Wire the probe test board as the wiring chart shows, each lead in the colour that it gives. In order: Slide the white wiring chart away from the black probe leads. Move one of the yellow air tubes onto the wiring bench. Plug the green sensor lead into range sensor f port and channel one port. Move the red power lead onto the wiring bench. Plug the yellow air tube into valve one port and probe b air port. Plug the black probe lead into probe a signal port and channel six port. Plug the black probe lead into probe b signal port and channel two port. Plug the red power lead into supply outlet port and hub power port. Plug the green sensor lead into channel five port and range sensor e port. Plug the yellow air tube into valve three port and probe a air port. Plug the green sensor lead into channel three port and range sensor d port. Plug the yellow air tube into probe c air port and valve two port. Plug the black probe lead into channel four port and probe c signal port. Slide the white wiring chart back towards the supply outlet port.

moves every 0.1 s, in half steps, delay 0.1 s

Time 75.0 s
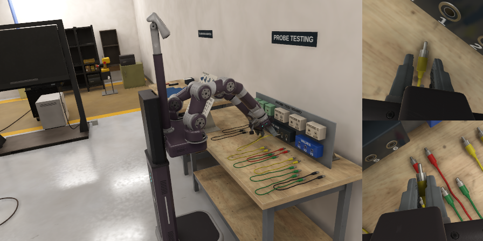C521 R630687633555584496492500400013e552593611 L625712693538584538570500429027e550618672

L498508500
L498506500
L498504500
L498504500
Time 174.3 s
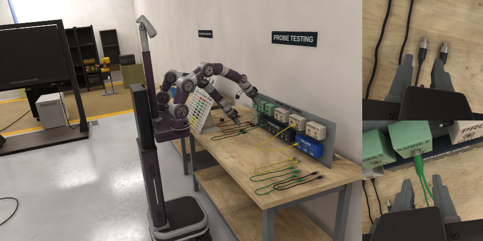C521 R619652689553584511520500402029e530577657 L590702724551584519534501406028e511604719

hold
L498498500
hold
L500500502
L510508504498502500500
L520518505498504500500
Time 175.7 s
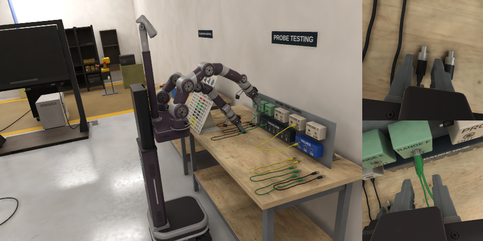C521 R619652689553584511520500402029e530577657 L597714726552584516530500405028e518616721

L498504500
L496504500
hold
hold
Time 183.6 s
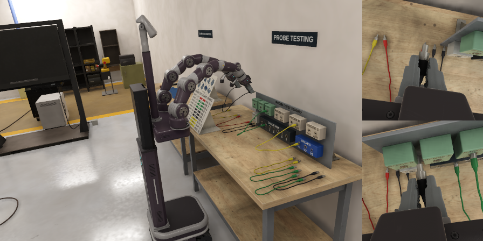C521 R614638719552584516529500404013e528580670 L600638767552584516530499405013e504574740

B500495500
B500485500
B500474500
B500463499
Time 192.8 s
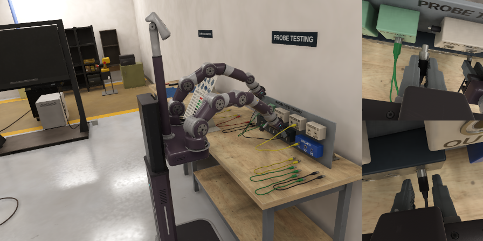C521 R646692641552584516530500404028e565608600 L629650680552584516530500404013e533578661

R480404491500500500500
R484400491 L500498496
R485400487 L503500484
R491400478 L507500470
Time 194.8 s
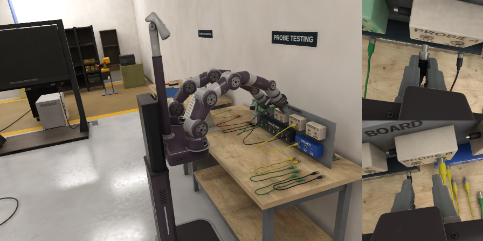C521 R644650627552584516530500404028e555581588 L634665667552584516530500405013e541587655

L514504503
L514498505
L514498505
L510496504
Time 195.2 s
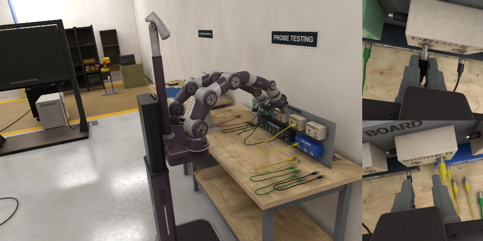C521 R644650627552584516530500404028e555581587 L638667668552584516530500405013e544591655

hold
L504498502
hold
hold
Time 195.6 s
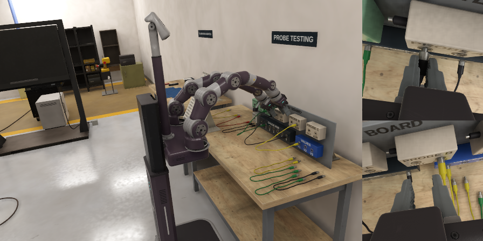C521 R644650627552584516530500404028e555581588 L639667669551584516530500405013e545592656

L508496504
L514496505
L520496507
L524496509
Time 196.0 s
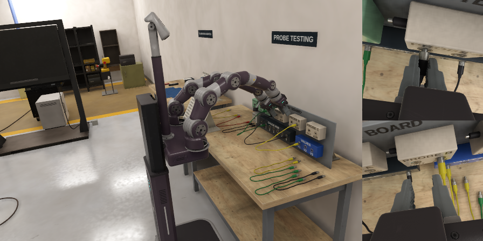C521 R644650627552584516530500404028e555581588 L639667669551585516530500405013e546593656

L520496507
hold
L514496505502500494500
L506496502
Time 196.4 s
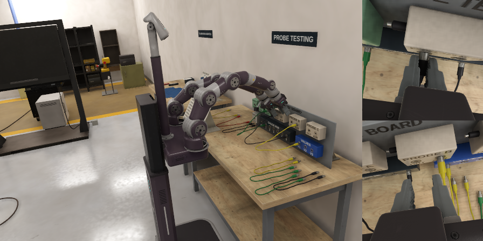C521 R643650626552584516530500404028e555582588 L640667669550585516530500405013e547596656

L500496500
L496496500
L494496498
hold
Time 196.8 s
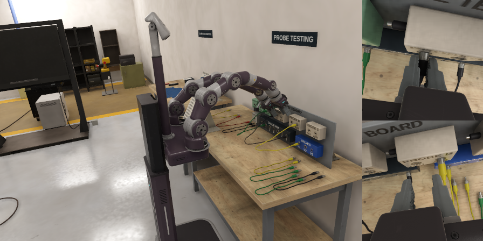C521 R645651627552584516530500404028e556581588 L640667669551584516530500405013e546593656

hold
L494496498500500500515
hold
hold
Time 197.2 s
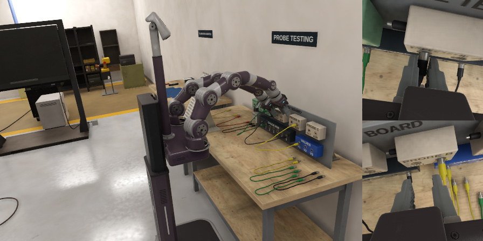C521 R645650627552584516530500404028e555581587 L640667669552584516530500405028e545593656

hold
L496496500
L488478497
L478458493
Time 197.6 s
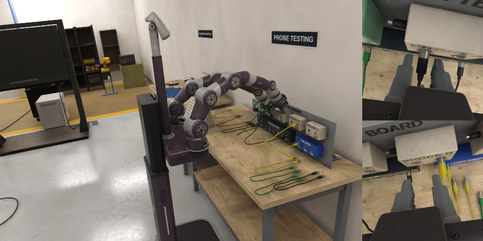C521 R644650627552584516530500405028e555581588 L639667669552584516530500405028e545592656

L472440491
L470434491
L478442493
L486460497
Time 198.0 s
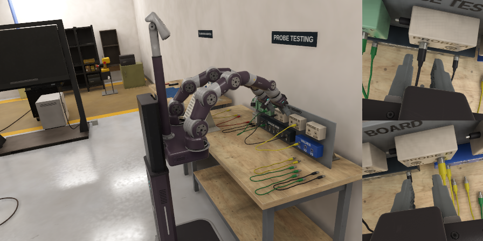C521 R644650627552584516530500405028e555581587 L634655667552584516530500405028e538583655

L492480498
hold
hold
hold
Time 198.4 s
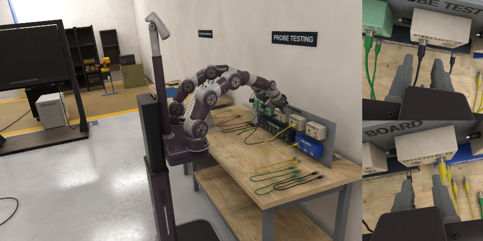C521 R644650627552584516530500404028e555581588 L633650667552584516530500405028e536580654

B500503500
B501511500
B501521500
B502531500
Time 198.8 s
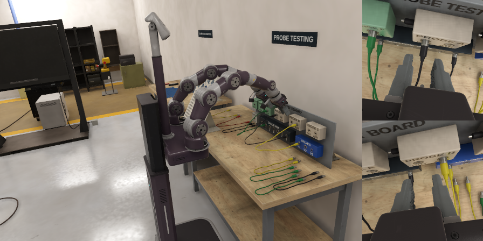C521 R644650629552584517530501404028e555581590 L632650669552584517530501405028e536580656

B503541501
B503549501
B503556501
B504561501
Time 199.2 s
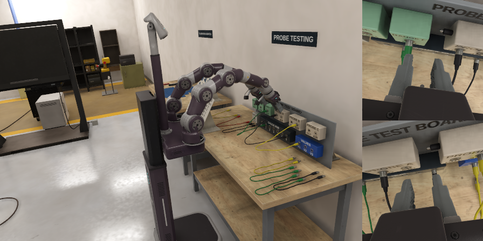C521 R639650649552584516530500405028e551581607 L628650689552584517530500405028e532580673

B505564501
L498498502 B505566501
B504565501
B504563501
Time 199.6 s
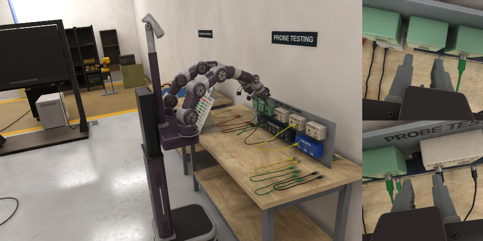C521 R633650678552584516530500405028e545581634 L621650717552584517531500405028e525580701

B504561501
B504555500
B503547500
B502540501
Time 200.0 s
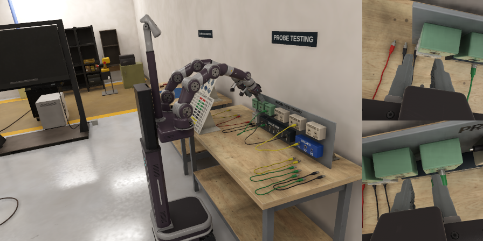C521 R627650703552584516530500405028e539581660 L615650743552584516531500405028e519580727

B502530501
B501520500
B501510500
hold
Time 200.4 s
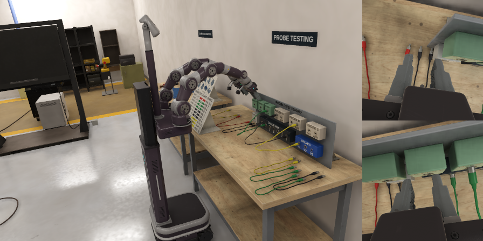C521 R624650715552584516530500405028e535581674 L612650755552584516531500405028e516580740

hold
hold
hold
hold
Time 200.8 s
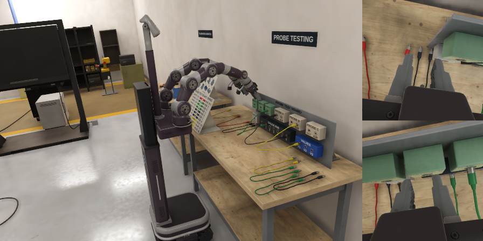C521 R624650714552584517530500405028e535581675 L612650754552584517531500405028e516580741

R480518505498500506495 L487500521500498498500
R460540510495500514487 L475500539502496494500
R443560516493498522500 L462502559504494492500
R429572519491498528493 L455502574504492490500
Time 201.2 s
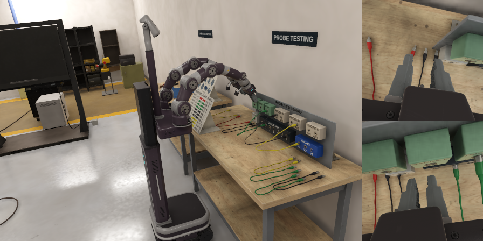C521 R619656716546588515531500405015e535582676 L609651760554582519533500405028e513579743

R425578519489498530500 L453502578504492490500
R423582521489498530494 L457502574504492492500
R421580523491500528500 L466502555504494494500
R421574523493500526500 L477502537504496496500
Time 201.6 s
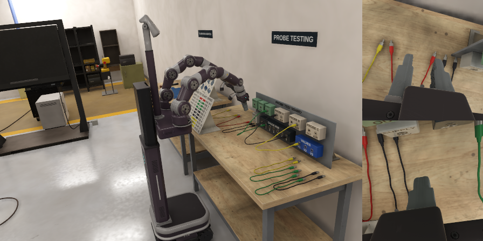C521 R602674721525597507532499405000e536587681 L599652777558578524538500407028e506574749

R419570527493498524500 L487500517502498498500
R417564533495498520500
R417560535495500518500
R425554533495500514500
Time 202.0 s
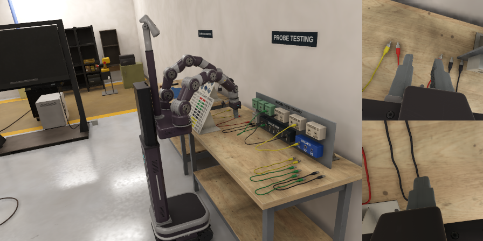C521 R584690728508600502532500405000e536593689 L597652780559576525539500408028e504573750

R441542526496500512500
R459528518498500508500
R480512509500500504500 L498498498
hold
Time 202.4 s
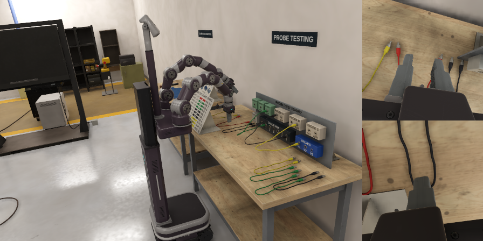C521 R573698733501600499532499405000e534598695 L597652780559577525539500408028e504574750

R498498498
hold
hold
hold
R500520498
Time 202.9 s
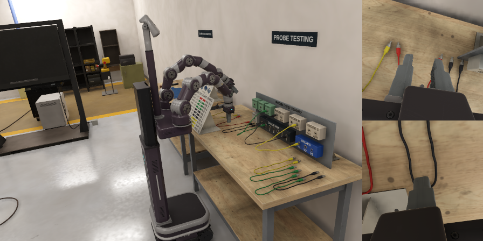C521 R573699733500600499532499405000e534599695 L597652780559577525539500408028e504574750

R500546500502498500500
R500560500
R498562500
R498550498
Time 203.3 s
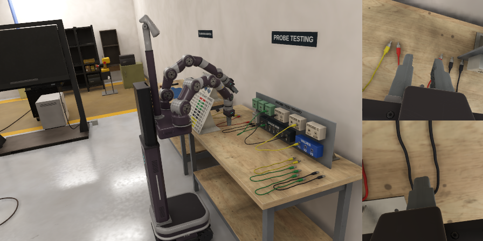C521 R573707733500600500533500406000e535605697 L597652780559577525539500408028e504574750

R496534498
R490522494
R480514491
R463506487
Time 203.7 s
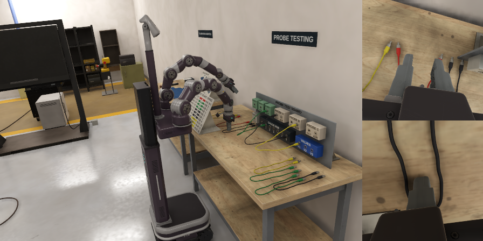C521 R572716733500600500533500406000e537611698 L597652780559577525539500408028e504574750

R451500482
R445500478
R445500478
R449500482
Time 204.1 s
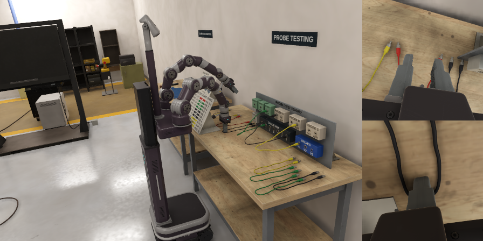C521 R563717730501600500533500406000e532606697 L597652780559577525539500408028e504574750

R459500486
R468496489
R478490491
R504474500502500500500
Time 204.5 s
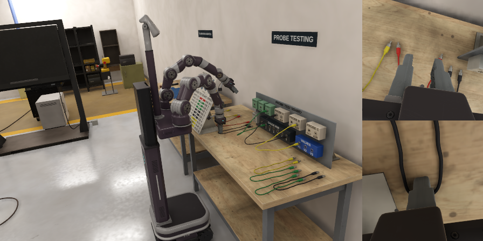C521 R554717727500600500533500406000e528602697 L597652780559577525539500408028e504574750

R532464507502500496510
R565468514505500484509
R587478521509500474513
R597482522511500470500
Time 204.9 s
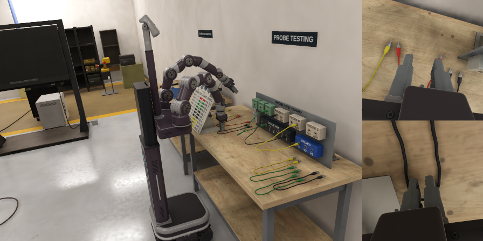C521 R561711728506600503533501406008e529599695 L597652780559577525539500408028e504574750

R601480522511500468507
R603478522511500466500
R601480520511500466505
R599480520511500466500
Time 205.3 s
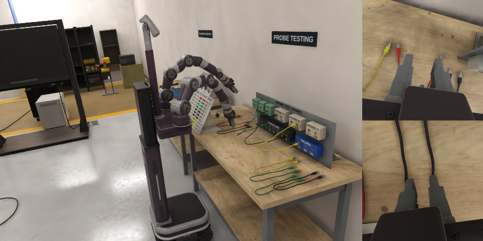C521 R583707733528595510534500406020e532602694 L597652780559577525539500408028e504574750

R591480518511500470503
R571482515509498476500
R548486510507498482500
R524492505504500490500
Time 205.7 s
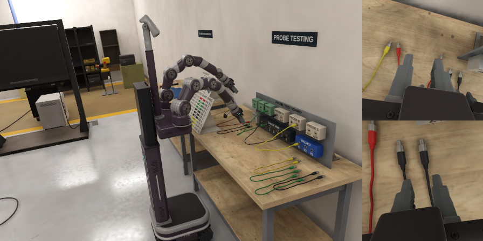C521 R602704738547587517534500406028e536609693 L597652780559577525539500408028e504574750

hold
hold
hold
R510510500500500498500
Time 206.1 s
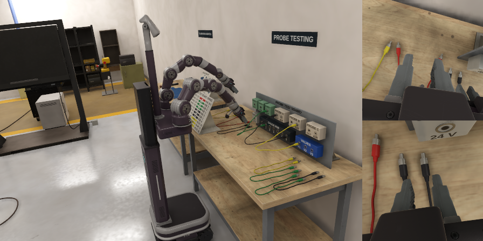C521 R605703739551584519534500406028e536610693 L597652780559577525539500408028e504574750

R520522501500502498500
R526530501502502498500
R528532503502502498500
R520530503
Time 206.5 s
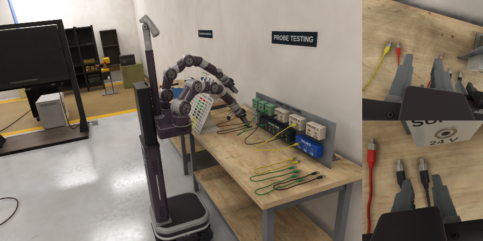C521 R609707739551584518533500406028e538616693 L597652780559577525539500408028e504574750

R512524504 L498498498
R504516500
R500510498
R498508498
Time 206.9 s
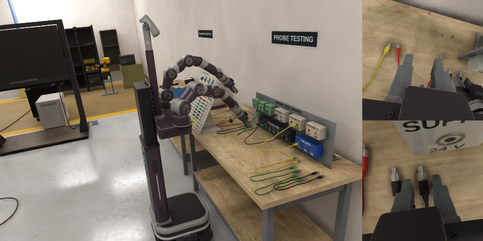C521 R613713740552584518533500406028e541622694 L597652780559577525539500408028e504574750

R500506498
R500504498
R498502498
hold
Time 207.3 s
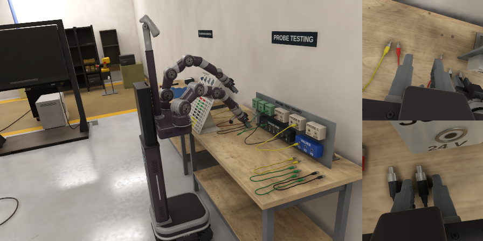C521 R613715740552583518533500406028e541624695 L597652780559577525539500408028e504574750

hold
hold
R498500498500500500472
hold
hold
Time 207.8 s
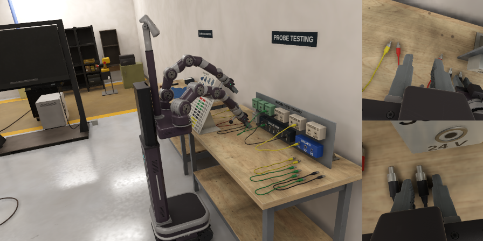C521 R613715740552583518533500406021e541624695 L597652780559577525539500408028e504574750

R498500498
R492492496
R482478493
R480456491
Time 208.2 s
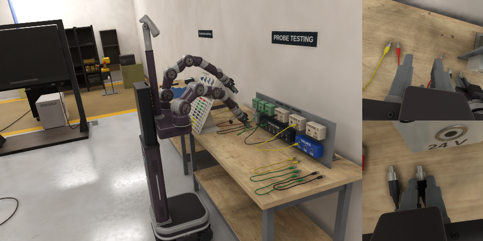C521 R612715740552583518533500406013e540624694 L597652780559577525539500408028e504574750

R483440487500502500500
R491438468500506502500 L498504488
R498448438500510502500 L497518472500498500500
R501456418498514500500 L498532454500494500500
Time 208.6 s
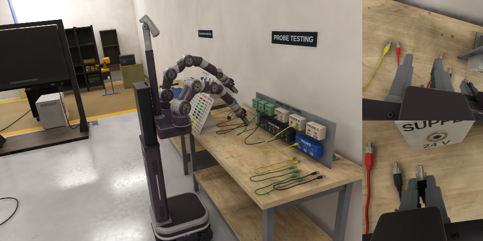C521 R609704736553583518531500405013e537613691 L597653780559577525539500408028e504574750

R500460410498516500500 L497544434500492500500
R500460408500516500500 L495552424500492498500
R500460408500516500500 L495556422500494498500
R501462412498518500500 L495556422500494500500
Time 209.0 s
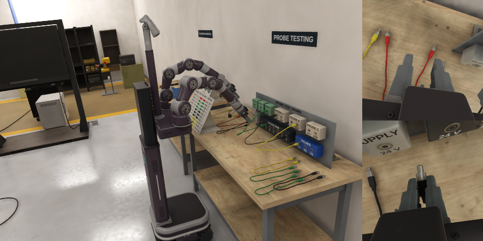C521 R610695717554583512521501402013e534602681 L597662767558577528544500410028e505581744

R501464418498516502500 L495556422500492500500
R499470430498512502500 L495562428498492500500
R500476448498510500500 L496570436498494500500
R501486470 L496578454500496498500
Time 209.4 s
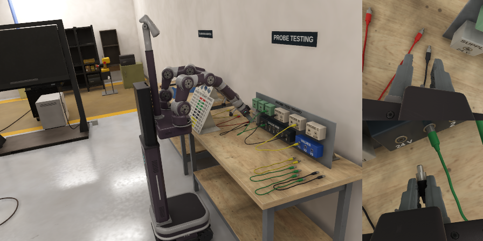C521 R610688700555583506510501401013e531594672 L596676750556577532549500413028e507592735

R500492488 L497582476500498498500
R498496498 L498574492
L496554500
L496532502498500500500
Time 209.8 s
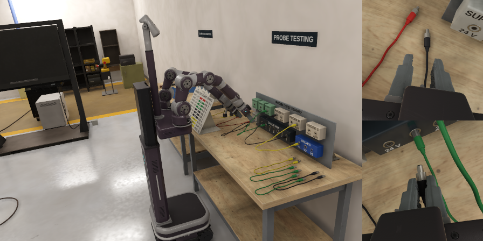C521 R610686696555583504508500400013e531593671 L596693743555576533551500414028e511605731

hold
L498500500
hold
hold
